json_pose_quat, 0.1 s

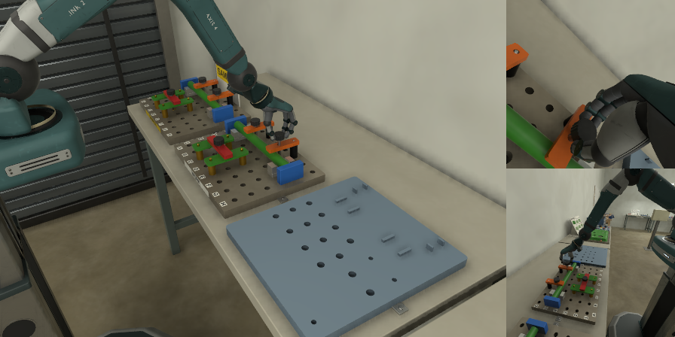R 664 -16 968, 0 0 -100, 100 -5 0, 25, tips 15 27 124, 24 67 125, 7 67 125. Base. Camera 73 -874 1529, 42 73 -54, 84 -53 -6
{"arm": {"position": [0.664, -0.016, 0.968], "rotation": [0.002, -0.726, -0.688, 0.000], "gripper": 0.025, "thumb": [0.015, 0.027, 0.124], "index": [0.024, 0.067, 0.125], "middle": [0.007, 0.067, 0.125]}, "base": [0.000, 0.000, 0.000]}

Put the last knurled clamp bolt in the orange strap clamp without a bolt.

{"arm": {"position": [0.664, -0.017, 0.966], "rotation": [-0.004, -0.718, -0.696, 0.006], "gripper": 0.009, "thumb": [0.016, 0.041, 0.121], "index": [0.023, 0.059, 0.123], "middle": [0.006, 0.061, 0.123]}}
